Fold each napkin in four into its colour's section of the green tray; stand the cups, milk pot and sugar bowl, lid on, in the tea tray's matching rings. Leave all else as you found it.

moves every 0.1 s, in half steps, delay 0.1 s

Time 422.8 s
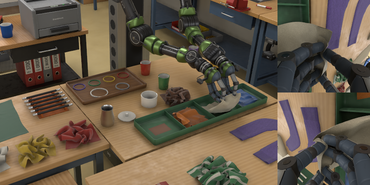C530 R600726621541577451457564564000t500494645i512508645m488505647e505686718 L614724630526577441538436433000t500506645i512492646m488494648e573686759

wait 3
R496498502 L500496504
R496496502 L500494504
hold
R496496502
hold
hold
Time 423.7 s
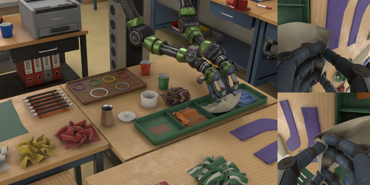C530 R599726621541577450457564564000t500494645i512508645m488505647e505687718 L614723630526577441538436433000t500506645i512493646m488494648e573686759

hold
R496494504 L499494506
R495488509 L495488511502500500500
R492482517502500502500 L492480517504500502500
R489476523504500504500 L489472523504500504500
R487470530507500505500 L487464530507500505500
R486466534509500505500 L486460534507500505500
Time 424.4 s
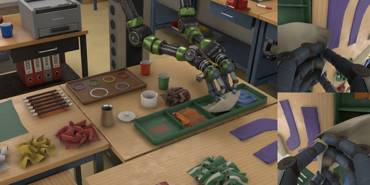C530 R599724623540577451457563565000t500494645i512508645m488505647e503688719 L614721632525578442539437433000t500506645i512493646m488494648e573687761

R484464538509500505500 L484460538509500505500
R484462538509500505500 L484460538509500505500
R485464540509500507500 L484460538509500505500
R485464540511500507500 L485460540511500505500
R485462540511500507500 L485458540511500507500
